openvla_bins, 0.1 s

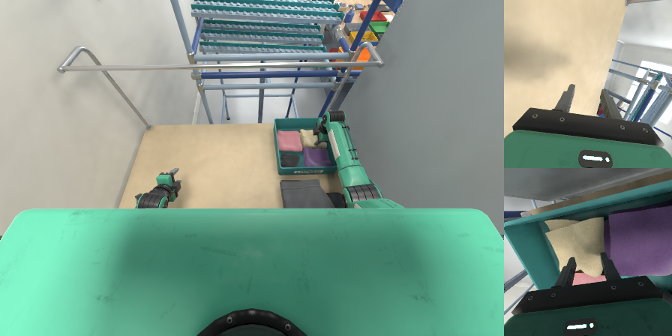R 358 -164 938, 0 24 97, 2 97 -24, 48. L -339 37 759, -2 -41 91, -1 -91 -41, 50. Base. Head 0 62. Camera 832, 0 -47 -88

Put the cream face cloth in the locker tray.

126 125 119 132 126 129 112 128 128 128 128 128 128 117 128 128 128 128 128
